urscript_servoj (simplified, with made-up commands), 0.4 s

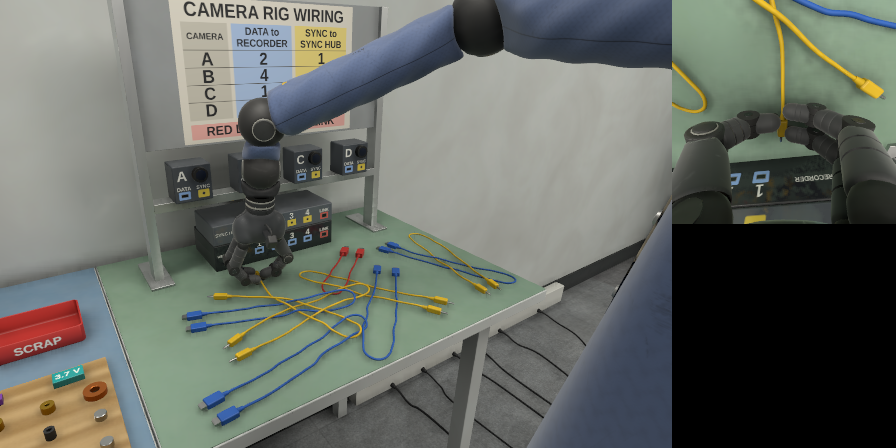R joints 95 12 -119 80 -60 1 78, 890 15 806, 16 1 -99, 14 99 4, 3, tips 0 -16 159, 15 8 160, -15 12 159. Torso joints 706. Base. Camera 63 336 1296, 78 -50 -38, -53 -85 2
servoj([1.6629, 0.2086, -2.0717, 1.3984, -1.0389, 0.0197, 1.3564])
rq_move(250)
set_thumb([0.000, -0.016, 0.159])
set_index([0.015, 0.008, 0.160])
set_middle([-0.015, 0.012, 0.159])
set_torso([0.706])
set_base([0.000, 0.000, 0.0000])

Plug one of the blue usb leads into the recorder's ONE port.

servoj([1.6666, 0.2099, -2.0689, 1.4010, -1.0431, 0.0217, 1.3573])
rq_move(255)
set_thumb([0.000, 0.000, 0.149])
set_index([0.015, -0.005, 0.152])
set_middle([-0.015, 0.000, 0.153])
